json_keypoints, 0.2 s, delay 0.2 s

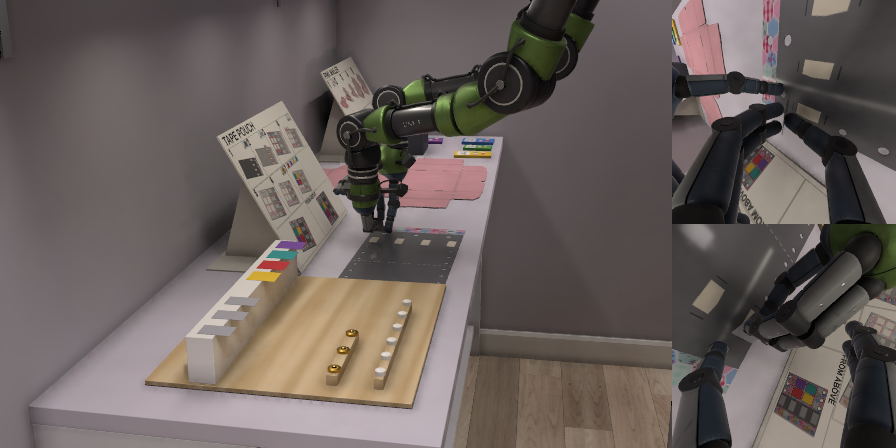R 576 -13 67, 24 65 -72, 49 56 67, 126, tips 0 -74 146, 12 74 147, -12 74 147. L 552 -1 46, 11 -68 -72, -12 71 -69, 1, tips 0 9 145, 12 -9 147, -12 -9 147. Base. Camera -81 1583 562, 40 -87 -29, -91 -41 -3
{"right": {"points": [546.6, -90.4, 153.7, 539.6, -53.8, 18.3, 611.6, 28.2, 115.6], "thumb": [0.0, -74.4, 145.9], "index": [11.5, 73.7, 146.7], "middle": [-11.5, 73.7, 146.7]}, "left": {"points": [539.1, 81.0, 132.6, 551.1, 6.5, 38.7, 553.5, -8.2, 53.0], "thumb": [0.0, 8.7, 144.9], "index": [11.5, -9.1, 146.6], "middle": [-11.5, -9.1, 146.6]}, "base": [0.0, 0.0, 0.000]}

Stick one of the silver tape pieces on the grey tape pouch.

{"right": {"points": [549.5, -85.1, 168.0, 543.3, -47.8, 32.7, 614.6, 33.7, 130.8], "thumb": [0.0, -75.6, 145.6], "index": [11.5, 73.6, 146.8], "middle": [-11.5, 73.6, 146.8]}, "left": {"points": [542.0, 70.0, 135.4, 554.6, -4.4, 41.6, 557.1, -19.2, 55.9], "thumb": [0.0, 8.6, 144.9], "middle": [-11.5, -9.2, 146.6]}, "base": [0.1, 0.0, 0.000]}
